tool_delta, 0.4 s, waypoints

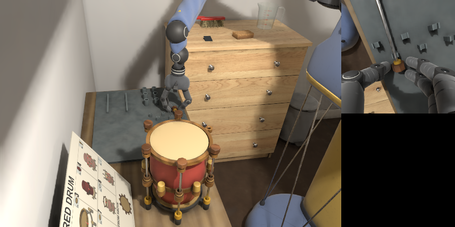R 42 745 1094, -3 100 0, -98 -3 19, 30, tips 0 -27 177, 15 25 178, -15 26 178. Base. Camera 782, 2 58 81, 100 -3 0

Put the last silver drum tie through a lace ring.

R500500500500500500490t500505500i500497500m500494500 B500500500
